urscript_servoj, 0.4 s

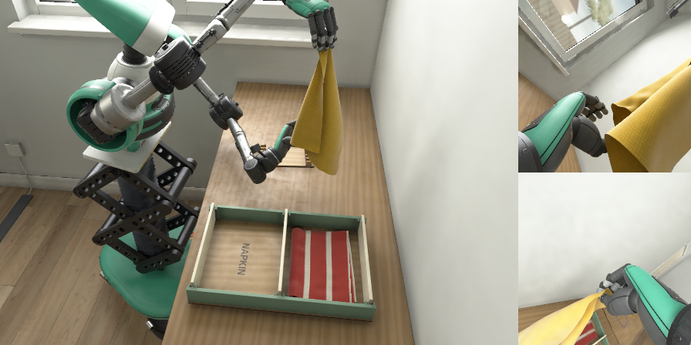R joints 136 -2 -85 51 54 -105 70, 609 -27 520, 34 -22 -91, 76 -50 41, 0, tips 17 50 120, 24 57 126, 4 54 124, -13 51 122, -28 53 109. L joints 52 0 -66 73 -77 -106 161, 601 42 210, 96 18 23, 25 -90 -35, 46, tips 15 -17 124, 21 -78 125, 4 -77 125, -13 -77 121, -27 -79 109. Torso joints 213. Base. Camera 691 -1041 975, -18 73 -66, 97 24 0
servoj([2.3783, -0.0272, -1.4845, 0.8849, 0.9409, -1.8285, 1.2139]) # right
rq_move(255) # right
set_thumb([0.017, 0.050, 0.120]) # right
set_index([0.024, 0.057, 0.126]) # right
set_middle([0.004, 0.054, 0.124]) # right
set_ring([-0.013, 0.051, 0.122]) # right
set_little([-0.028, 0.053, 0.109]) # right
servoj([0.9126, 0.0023, -1.1451, 1.2663, -1.3386, -1.8503, 2.8124]) # left
rq_move(133) # left
set_thumb([0.015, -0.017, 0.124]) # left
set_index([0.021, -0.078, 0.125]) # left
set_middle([0.004, -0.077, 0.125]) # left
set_ring([-0.013, -0.077, 0.121]) # left
set_little([-0.027, -0.079, 0.109]) # left
set_torso([0.213])
set_base([0.000, 0.000, 0.0000])

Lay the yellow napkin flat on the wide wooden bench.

servoj([2.3861, -0.0310, -1.4755, 0.8689, 0.9429, -1.8157, 1.1906]) # right
set_thumb([0.021, 0.077, 0.102]) # right
set_index([0.020, 0.036, 0.115]) # right
set_middle([0.004, 0.046, 0.120]) # right
set_little([-0.027, 0.053, 0.109]) # right
servoj([0.9524, 0.0076, -1.1964, 1.1460, -1.4769, -1.8805, 2.8387]) # left
rq_move(135) # left
set_index([0.021, -0.077, 0.125]) # left
set_ring([-0.013, -0.078, 0.121]) # left
set_little([-0.027, -0.079, 0.110]) # left
